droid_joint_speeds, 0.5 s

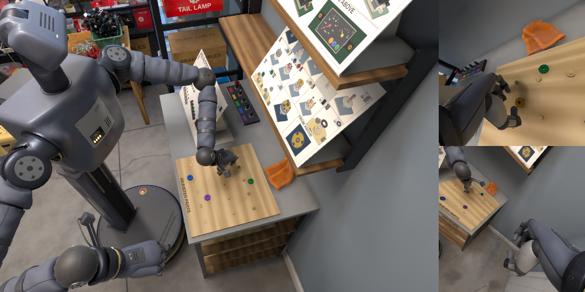R joints 36 77 -19 123 92 -73 -1, 441 -300 352, 0 0 -100, 76 64 0, 11, tips 17 28 107, 17 66 108, 6 43 74, -10 40 66, -21 39 60. L joints 66 31 -106 97 39 -94 140, 493 200 40, 0 1 -100, -48 -88 -1, 21, tips 17 -22 107, 17 -72 107, 6 -44 74, -10 -41 66, -22 -39 60. Torso joints 791. Base. Camera 662 -400 1082, -19 55 -81, 95 31 -1

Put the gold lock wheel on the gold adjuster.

[0.00, 0.00, 0.00, 0.00, 0.00, 0.00, 0.00, 0.88, 0.000, 0.000, 0.000, 0.000, 0.000, 0.000, 0.000, 0.000, 0.000, 0.000, 0.000, 0.000, 0.000, 0.000, 0.000, -0.04, -0.02, -0.01, -0.05, -0.03, 0.03, 0.01, 0.78, 0.000, 0.000, 0.000, 0.000, 0.000, 0.000, 0.000, 0.000, 0.000, 0.000, 0.000, 0.000, 0.000, 0.000, 0.000, 0.000, 0.000, 0.000, 0.000]
